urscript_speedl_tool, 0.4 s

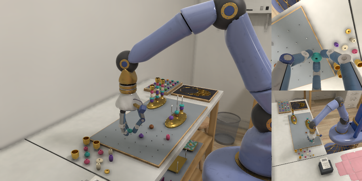R -25 398 707, 1 100 0, -100 1 -3, 21, tips 0 -18 147, 15 9 147, -17 9 146. Base. Camera 1330, 0 33 94, 100 0 0

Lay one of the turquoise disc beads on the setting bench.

speedl(in_tool([0.064, 0.056, 0.120, -0.01, 0.01, 0.17]), a=5)
rq_move(244)
set_thumb([0.000, 0.000, 0.000])
set_index([0.000, 0.000, 0.000])
set_middle([0.000, 0.000, 0.000])
set_base([0.000, 0.000, 0.000])
